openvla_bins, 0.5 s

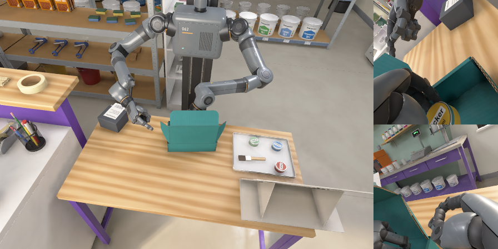R -169 -23 1092, 86 36 35, -6 77 -64, 0, tips 35 77 94, 30 110 121, 6 41 65, -13 38 60. L -18 34 1134, 1 80 60, 97 -15 19, 45, tips 17 -14 124, 26 -77 125, 6 -75 125, -14 -42 56. Base. Camera 1752, 3 -68 -73

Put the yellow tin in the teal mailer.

128 128 128 128 128 128 0 128 128 128 128 128 128 128 128 128 128 128 128 126 167 156 128 128 128 81 128 128 128 128 128 128 128 128 128 128 128 128 128 128 128
